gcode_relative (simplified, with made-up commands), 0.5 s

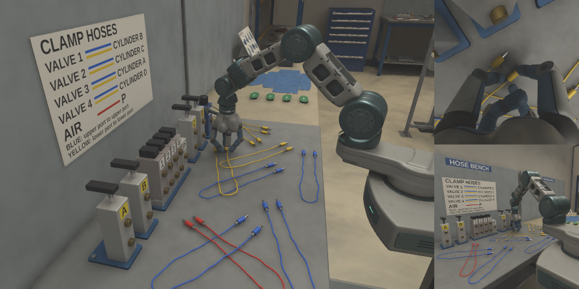R 637 -223 24, 3 -8 -100, -95 -32 0, 17, tips 0 -18 158, 41 0 158, 0 18 157, 23 0 99. Base. Camera 407 831 606, 22 -86 -46, -97 -24 -1

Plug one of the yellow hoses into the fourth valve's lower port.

G91 G1 X0.2 Y-0.2 Z-2.4 A0.0 B0.0 C0.0 S16.9
M100 (index) -1.4 0.0 0.1
